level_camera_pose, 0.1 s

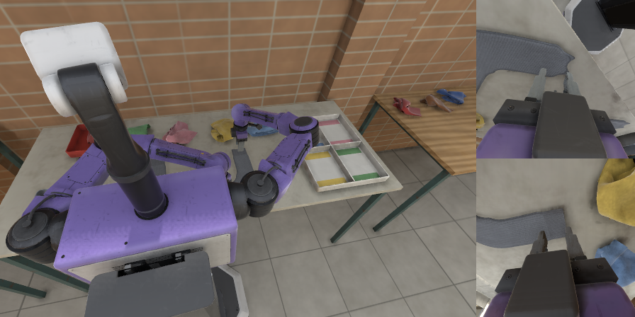R 33 812 782, 0 100 -1, -20 1 98, 38. L -54 809 486, 0 100 0, -68 0 -73, 38. Base. Camera 1667, 2 76 65, 100 -3 0
R508703446500600499480501598038 L487702371500600500432500427038 B500500500

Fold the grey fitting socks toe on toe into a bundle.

R508705445500600499480501598038 L487705371
